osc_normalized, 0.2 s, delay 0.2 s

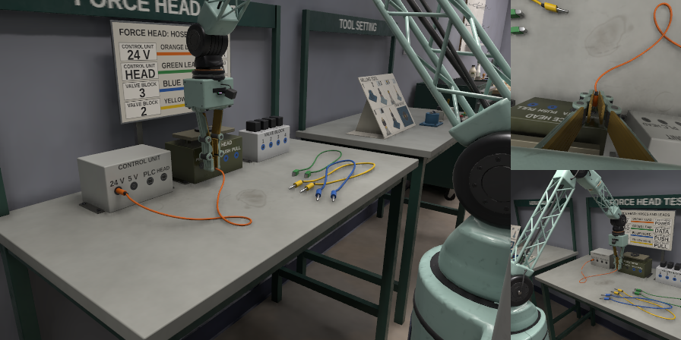R 771 -87 920, -1 0 -100, -1 100 0, 11. Camera -18 689 1234, 60 -74 -29, -78 -63 0

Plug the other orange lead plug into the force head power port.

[0.021, -0.002, -0.003, 0.000, 0.000, 0.000, 1.00]
